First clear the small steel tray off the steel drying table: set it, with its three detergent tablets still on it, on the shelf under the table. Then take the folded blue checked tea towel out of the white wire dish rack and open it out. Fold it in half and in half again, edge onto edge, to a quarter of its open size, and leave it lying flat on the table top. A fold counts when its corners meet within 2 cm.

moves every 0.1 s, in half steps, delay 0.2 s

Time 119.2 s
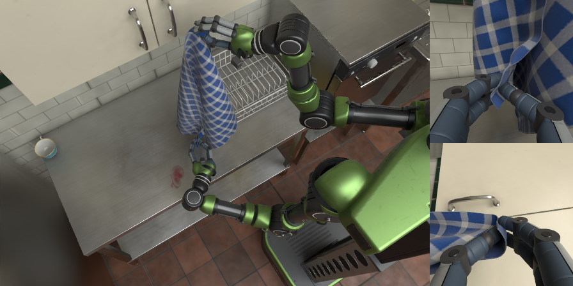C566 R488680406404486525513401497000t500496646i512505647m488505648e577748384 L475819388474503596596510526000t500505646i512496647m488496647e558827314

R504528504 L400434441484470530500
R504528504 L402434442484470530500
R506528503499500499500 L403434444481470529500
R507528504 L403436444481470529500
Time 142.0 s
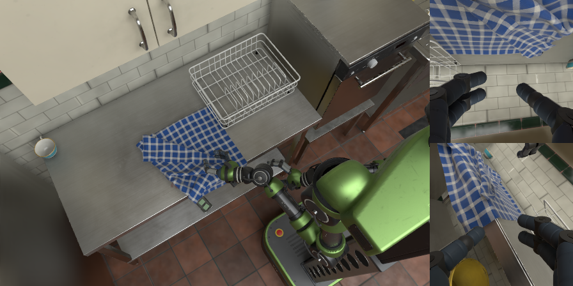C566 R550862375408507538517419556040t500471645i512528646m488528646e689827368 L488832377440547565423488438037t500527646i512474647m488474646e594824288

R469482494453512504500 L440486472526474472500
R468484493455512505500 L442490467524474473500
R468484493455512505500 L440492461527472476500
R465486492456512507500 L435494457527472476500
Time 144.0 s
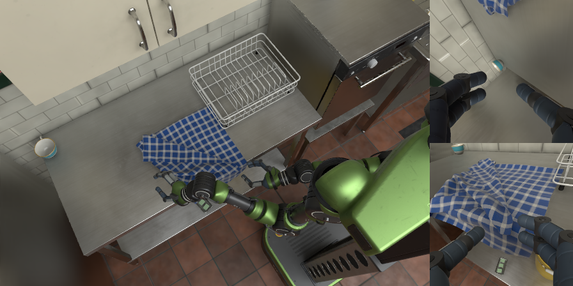C566 R528854372418538543546500589040t500471645i512528646m488528646e668829367 L440827350422541547491568427037t500527646i512474647m488474646e561828314

hold
hold
R504498499 L506496497
hold
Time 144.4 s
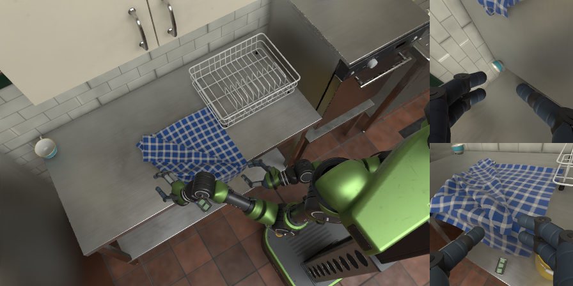C566 R528855372418538543546500589040t500471645i512528646m488528646e668829367 L440827351422541548491568427037t500527646i512474647m488474646e561828315

hold
hold
hold
R501502501486502503500t500505500i500496500m500495500 L503496497510496496500
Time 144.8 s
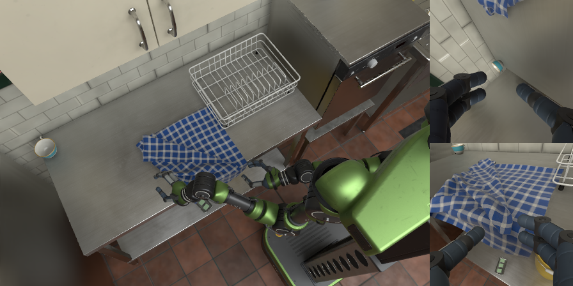C566 R528854372418537543546500589040t500471645i512528646m488528646e668829367 L440827350422541548491568427037t500527646i512474647m488474646e561828314

R501508501473504504500 L502496493521492490500
R500514503462506504500i500496500m500495500 L500496489531488486500
R500518503459506504500t500501500i500500501m500499500 L499498487534488483500
R499520504456506504500t500506498i500496499m500496499 L499496484534486483500
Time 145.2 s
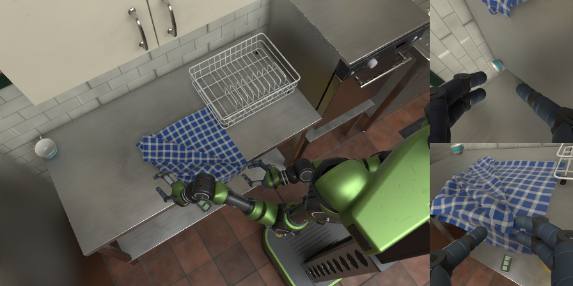C566 R528855372418540540547509588033t500475645i512525646m488524646e668829367 L440827350422540548495573432037t500527646i512474647m488474646e561828314

R499520504456508504500t500502500i500497500m500499500 L499496484533486482500
R499520504456508504500t500504499i500496499m500496499 L499496484533484482500
R499520501456508504500t500498501i500500501m500500501 L500498486533486482500
R499518504456508504500 L499498484534484481500
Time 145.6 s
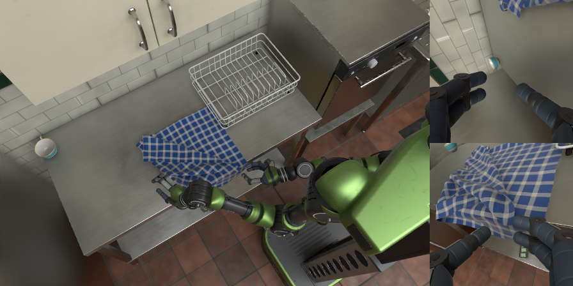C566 R527859372419548532550531581027t500478645i512522646m488522646e668829367 L440826347422538550508585448037t500527646i512474647m488474646e559828314

R497518503458508502500t500498501 L500496483536484479500
R493516504459508501500 L499496484537484481500
R486516503462508501500 L499496484537484481500
R472510505466508502500 L499496484537486481500
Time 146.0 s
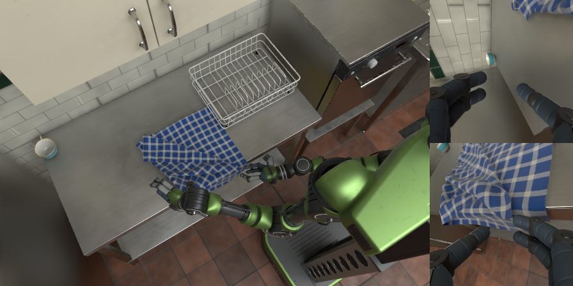C566 R527863373419554523553551568028t500477645i512523647m488522647e667829367 L439826345422537550523592468037t500527646i512474647m488474646e556827313

R460504505470506504500 L499496484537484481500
R460492508476506507500 L499498484537484481500
R469482511481504510500 L499498484537484481500
R477474517487504510500 L500496483536484482500
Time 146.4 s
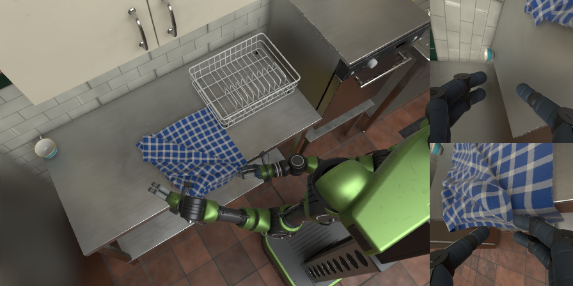C566 R521865373419557515555564554028t500477645i512523647m488522647e662829367 L438826342421535550535593491037t500527646i512474647m488474646e554827312

R484474521491504511500 L500496483536486485500
R487474524494506511500 L502496484533486485500
R488480522497506511500 L499496484533486485500
R493486515 L499496484530486485500
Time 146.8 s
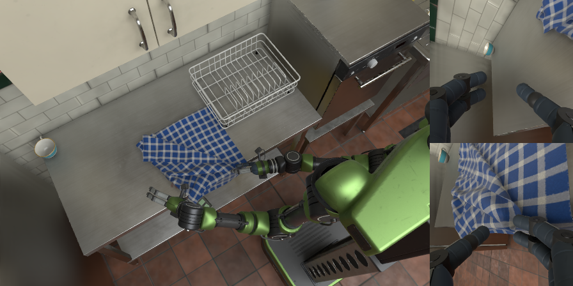C566 R517861376416553513552571547028t500477645i512523647m488522647e658828368 L438826340420533550545588514037t500527646i512474647m488474646e554827311

R497494508 L497496486530488485500
L500498489530488485500
L502496490527490485500
L503498494519494490500
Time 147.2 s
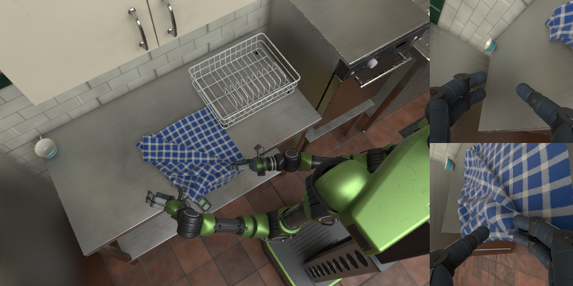C566 R515859379415550514551573545028t500477645i512523647m488522647e656828368 L437826337419531549551580533037t500527646i512474647m488474646e553827309

hold
L503498500
hold
hold
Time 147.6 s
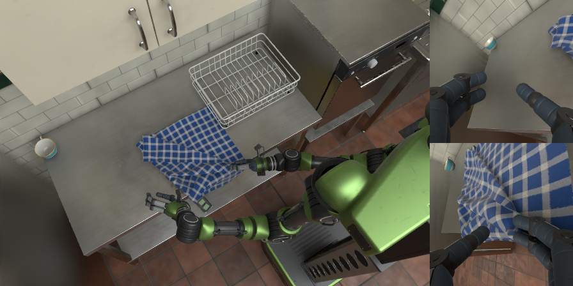C566 R515859379415550514551573545028t500477645i512523647m488522647e656828368 L437826337419531550554573542037t500527646i512474647m488474646e553827309

R524500488510494504500t500492500i500508500m500508500
R544504477520486509500t500491500m500509500
R561516471525482512500
R563524475528482512500
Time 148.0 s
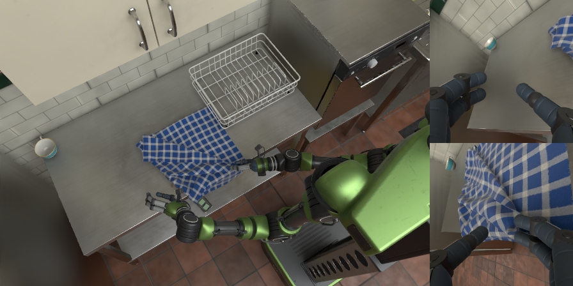C566 R517859378414549514549573548036t500473646i512526647m488525647e657828368 L437826337419531550554573542037t500527646i512474647m488474646e553827309

R553532485530484510500
R541538493532486510500
R535544502534486509500
R535552505535486508500
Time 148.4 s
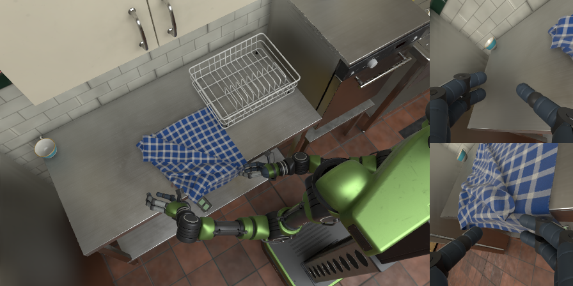C566 R526863374410541513539566564046t500468646i512530647m488531647e665829367 L437825337419531550554573542037t500527646i512474647m488474646e553827309

R538556508537486506500
R538558508538486508500
R537554509537488509500
R532550507538486510500
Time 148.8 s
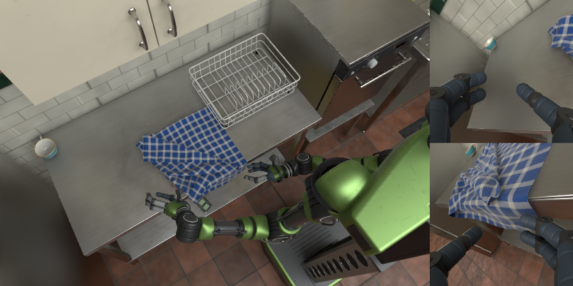C566 R532872375407534513531552580046t500468646i512530647m488531647e667829367 L437826337419531550554573542037t500527646i512474647m488474646e553827309

R527544510537488512500
R521542516537488512500
R515540527537490512500
R509538538538492510500
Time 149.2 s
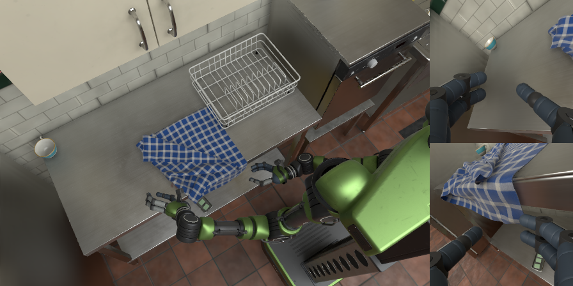C566 R537880377404525513521535591046t500468646i512530647m488531647e667829367 L437826337419531550554573542037t500527646i512474647m488474646e553827309

R502530548537494512500
R495522549534494512500
R492516544532492513500
R494512534531490512500
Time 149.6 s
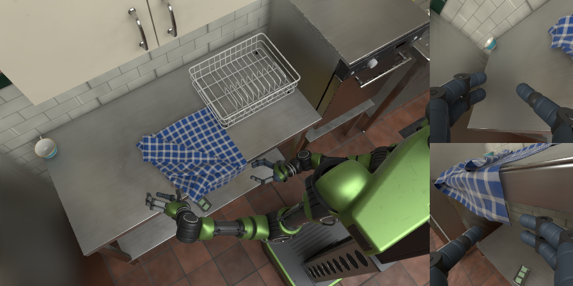C566 R538886383402515513515516598046t500468646i512530647m488531647e661828370 L437826337419531550554573542037t500527646i512474647m488474646e553827309

R497506520
R498502510510496504500
hold
hold
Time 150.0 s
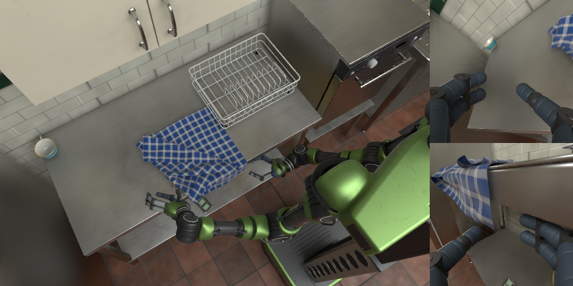C566 R536888389401507509510501600046t500468646i512530647m488531647e653827374 L437826337419531550554573542037t500527646i512474647m488474646e553827309

hold
hold
R486498491500496500500
R468498484500492500500
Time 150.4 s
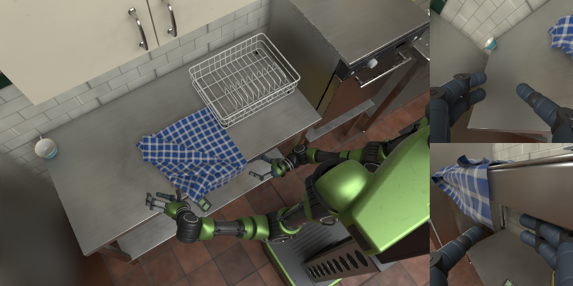C566 R536888389401507509509500600046t500468646i512530647m488531647e652827375 L437826337419531550554573542037t500527646i512474647m488474646e553827309

R452498477500488500500
R451498475500490500500
R455498474500492500500
R465498476
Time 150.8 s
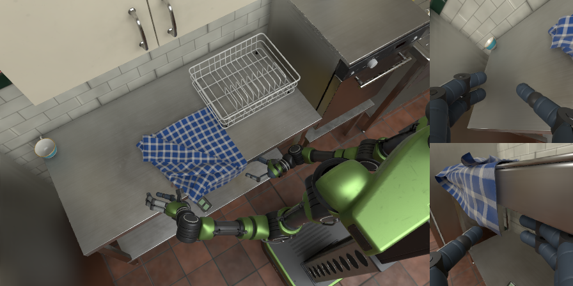C566 R531888386400507505505500600046t500468646i512530647m488531647e647826376 L437826337419531550554573542037t500527646i512474647m488474646e553827309

R478498483
hold
hold
hold
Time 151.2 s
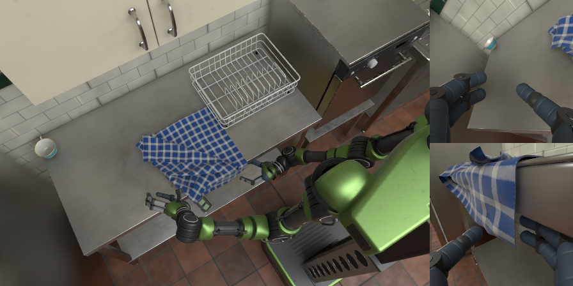C566 R525888383400507502503500600046t500468646i512530647m488531647e638823378 L437826337419531550554573542037t500527646i512474647m488474646e553827309

Rt500504500i500495500m500495500
Rt500505500i500494500m500494500
Rt500505500i500494500m500494500
Rt500505500i500494500m500494500
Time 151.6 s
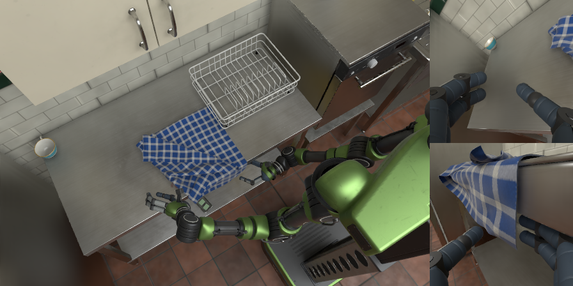C566 R524888383400507502502500600042t500469646i512528647m488529647e638823378 L437826337419531550554573542037t500527646i512474647m488474646e553827309

Rt500505500i500494500m500494500
Rt500505500i500494500m500494500
Rt500505500i500494500m500494500
Rt500505500i500494500m500494500
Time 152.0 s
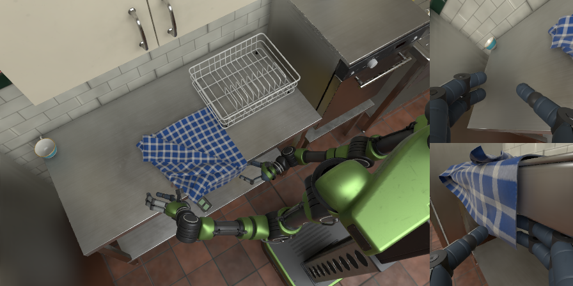C566 R524888383400507502502500600028t500476646i512521647m488521647e638823378 L437826337419531550554573542037t500527646i512474647m488474646e553827309

Rt500505500i500494500m500494500
Rt500505500i500494500m500494500
Rt500505500i500494500m500494500
Rt500505500i500494500m500494500
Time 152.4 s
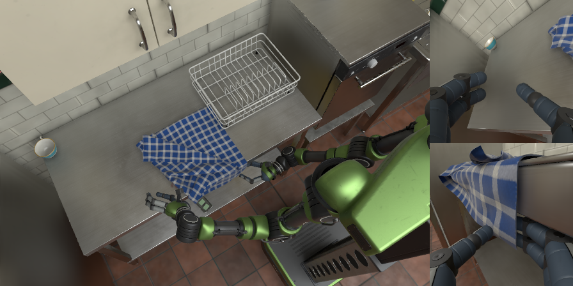C566 R524888383400507502502500600016t500482646i512514647m488514647e638823378 L437826337419531550554573542037t500527646i512474647m488474646e553827309

Rt500505500i500494499m500494499
Rt500505500i500494499m500494499
Rt500505500i500494500m500494500
Rt500505500i500495500m500495500
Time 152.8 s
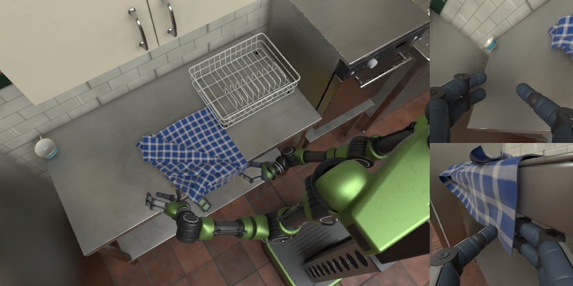C566 R524888383400507502502500600003t500488646i512507647m488508647e638823378 L437826337419531550554573542037t500527646i512474647m488474646e553827309

Rt500505500i500495500m500495500
Rt500506499
Rt500503499i500498499m500498499
Rt500511495i500491496m500491496
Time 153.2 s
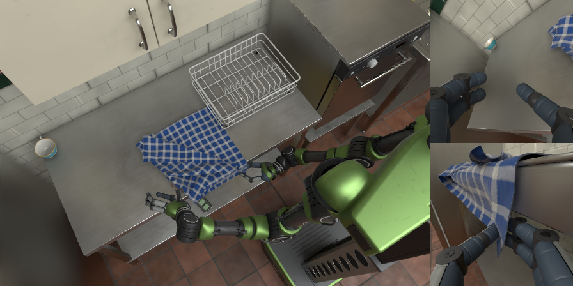C566 R524888383400507502502500600000t500491647i512504648m488504648e638823378 L437826337419531550554573542037t500527646i512474647m488474646e553827309

Rt500518490i500485492m500485492
Rt500523487i500481490m500480490
Rm500481490
hold
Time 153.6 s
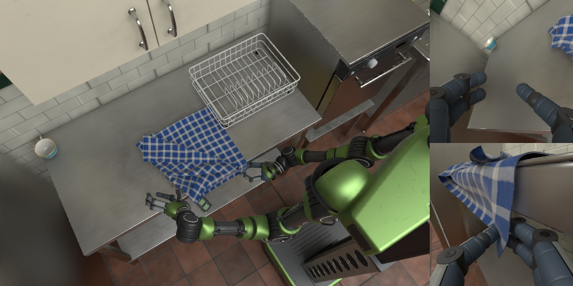C566 R524888383400507502502500600000t500493646i512503647m488503647e638823378 L437826337419531550554573542037t500527646i512474647m488474646e553827309

hold
hold
R513496473500494489500
R525490448497490477500
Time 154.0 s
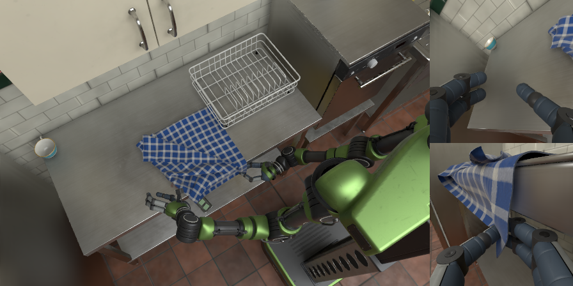C566 R524888383400507502502500600000t500493645i512502647m488503647e638823378 L437826337419531550554573542037t500527646i512474647m488474646e553827309

R536482425498488469500
R538470421499488467500
R525448431499490470500
R509424446502494473500
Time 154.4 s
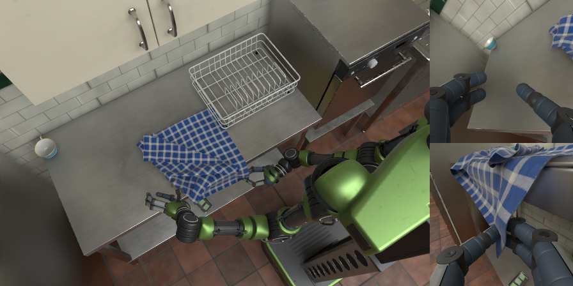C566 R528887374402520497497502600000t500493645i512502647m488502647e648826374 L437826337419531550554573542037t500527646i512474647m488474646e553827309

R495398460502498479500
R488380464502500482500
R485368464503498483500
R483362463503498483500
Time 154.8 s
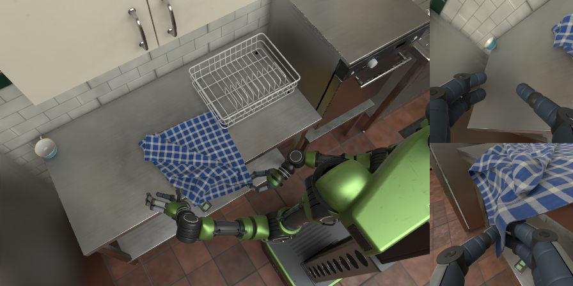C566 R529875365406535494494501600000t500493645i512502647m488502647e660828369 L437826337419531550554573542037t500527646i512474647m488474646e553827309

R485364464506496483500
R483366466512496483500
R485370467516494482500
R485370467520492483500
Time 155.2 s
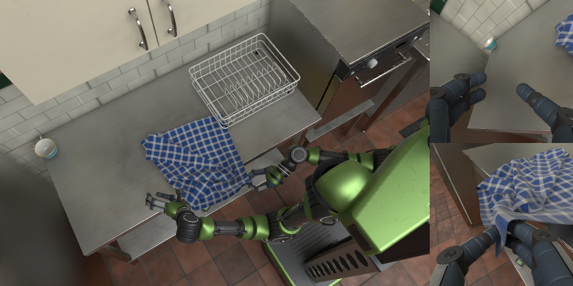C566 R526852359411544494492499600000t500493645i512502647m488502647e661829368 L437826337419531550554573542037t500527646i512474647m488474646e553827309

R486368466521490485500
R486364463527490488500
R485360464528490489500
R485360464531490492500 L506498497501500499500
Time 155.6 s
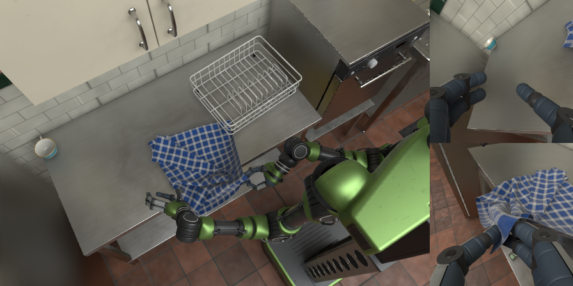C566 R523831354416553495487489599000t500494645i512503647m488502647e652827368 L437826337419531550554573542037t500527646i512474647m488474646e553827309

R485362467531490495500 L513498487507502490500
R485360464530488499500i500481490 L524498476513502482500
R486358463530486502500 L537496458517502475500
R486358460530486505500 L546496447519500473500
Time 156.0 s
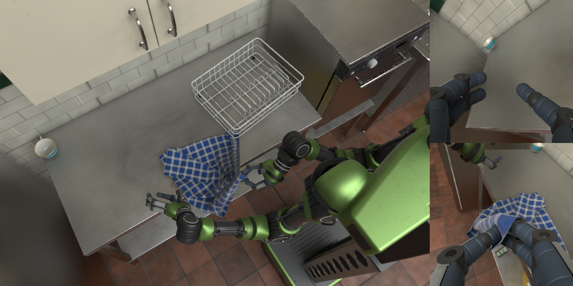C566 R520808349419558501481472594000t500494645i512503648m488502647e635823366 L438826336420532551556571543037t500527646i512474647m488474646e553827309

R486360463528486509500 L550496443522498473500
R485362467527486513500 L552498444522494473500
R483362474525486520500 L553498446524492476500
R482360481524488524500 L553498446524488479500
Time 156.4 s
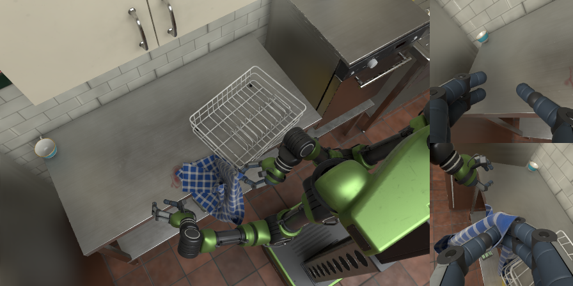C566 R518785343417556504475457587000t500494645i512503648m488503647e617813362 L445826327425538554565556551037t500527646i512474647m488474646e553826306

R479360487524490530500 L553498446527484482500
R477360491522492531500 L553500446527480482500
R476362495522492534500 L553500446528476483500
R473362498524492536500 L549500450528478483500
